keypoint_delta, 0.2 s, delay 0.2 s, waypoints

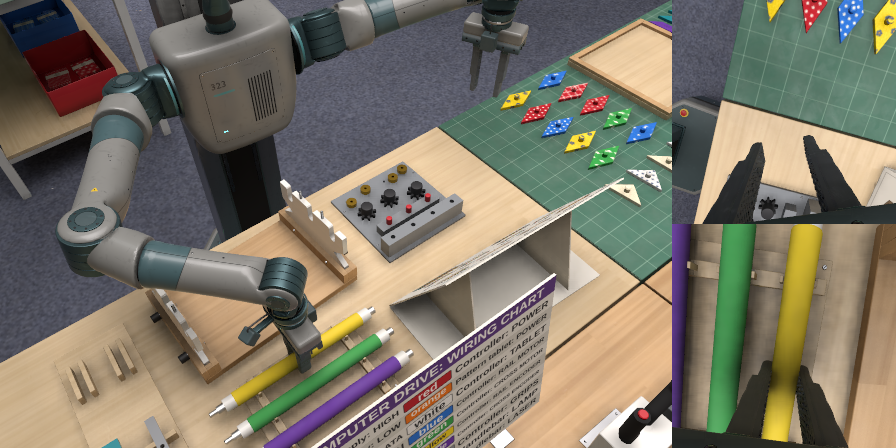R -130 1023 528, 0 100 0, -57 0 82, 27. L 304 843 1122, 0 100 0, 86 0 -51, 45. Base. Camera 1902, -4 76 65, 100 6 0

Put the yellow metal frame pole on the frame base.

R498478500488500524519500480 L500500501499499497499499498 B500500500
